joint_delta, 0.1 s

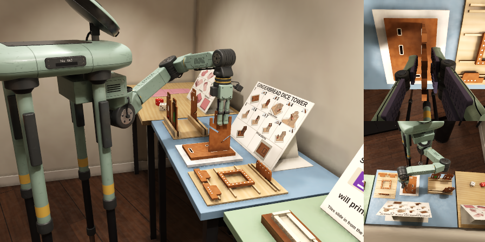R joints -17 114 71 105 61 100 -74, 543 -294 1030, 0 -1 -100, -37 -93 1, 20. Torso joints 618. Base. Camera -288 -1116 1418, 57 75 -32, 80 -61 1

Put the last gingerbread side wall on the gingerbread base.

R500500500499500500500505 B500500500
